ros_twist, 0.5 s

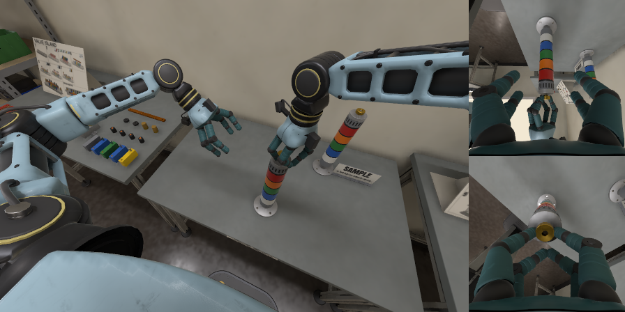R 442 22 342, -1 0 -100, 74 -67 -1, 21, tips 18 -21 131, 19 16 131, -19 7 127, -19 -5 127. L 448 201 336, 3 -70 -72, 100 4 0, 80, tips 19 48 131, 19 -48 131, -19 -48 131, -19 48 131. Base. Camera 123 34 709, 57 26 -78, 41 -91 0

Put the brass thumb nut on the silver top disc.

right_twist: {linear: {x: -0.009, y: 0.011, z: 0.000}, angular: {x: 0.00, y: 0.00, z: -0.73}}
right_gripper: {position: 0.006}
right_thumb: {thumb_x: 0.000, thumb_y: 0.000, thumb_z: 0.000}
right_index: {index_x: 0.000, index_y: 0.000, index_z: 0.000}
right_middle: {middle_x: 0.000, middle_y: 0.000, middle_z: 0.000}
right_ring: {ring_x: 0.000, ring_y: 0.000, ring_z: 0.000}
left_twist: {linear: {x: 0.000, y: 0.000, z: 0.000}, angular: {x: 0.00, y: 0.00, z: 0.00}}
left_gripper: {position: 0.080}
left_thumb: {thumb_x: 0.000, thumb_y: 0.000, thumb_z: 0.000}
left_index: {index_x: 0.000, index_y: 0.000, index_z: 0.000}
left_middle: {middle_x: 0.000, middle_y: 0.000, middle_z: 0.000}
left_ring: {ring_x: 0.000, ring_y: 0.000, ring_z: 0.000}
cmd_vel: {linear: {x: 0.000, y: 0.000}, angular: {z: 0.000}}
